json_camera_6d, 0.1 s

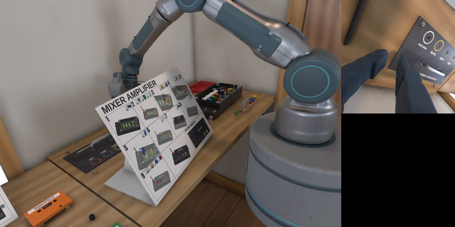R -182 15 981, -7 99 13, -40 10 -91, 21. Base. Camera 1282, -7 -90 -43
{"arm": {"position": [-0.182, 0.015, 0.981], "rotation": [0.912, 0.117, -0.393, -0.404, 0.096, -0.910], "gripper": 0.021}, "base": [0.000, 0.000, 0.000]}

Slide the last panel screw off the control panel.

{"arm": {"position": [-0.157, 0.028, 0.939], "rotation": [0.912, 0.113, -0.393, -0.404, 0.095, -0.910], "gripper": 0.018}, "base": [0.000, 0.000, 0.000]}
